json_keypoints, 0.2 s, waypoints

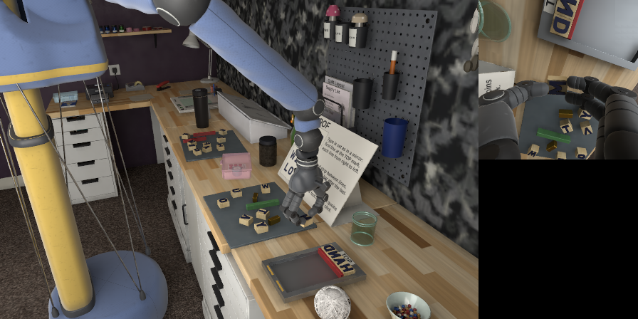R 567 -797 818, 0 0 -100, -100 -9 0, 28, tips 0 -27 159, 15 23 161, -15 23 161. Base. Camera -36 -1573 1460, 41 82 -41, 89 -46 -4
{"arm": {"points": [567.0, -796.8, 937.7, 591.1, -794.6, 817.8, 543.5, -799.0, 817.7], "thumb": [0.0, -27.3, 158.9], "index": [15.2, 23.0, 160.6], "middle": [-15.2, 23.0, 160.6]}, "base": [0.0, 0.0, 0.000]}

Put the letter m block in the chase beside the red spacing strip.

{"arm": {"points": [545.3, -855.0, 940.1, 561.8, -854.6, 820.1, 529.1, -855.3, 820.1], "thumb": [0.0, -17.3, 153.9], "index": [15.2, 15.7, 157.7], "middle": [-15.2, 15.6, 157.7]}}
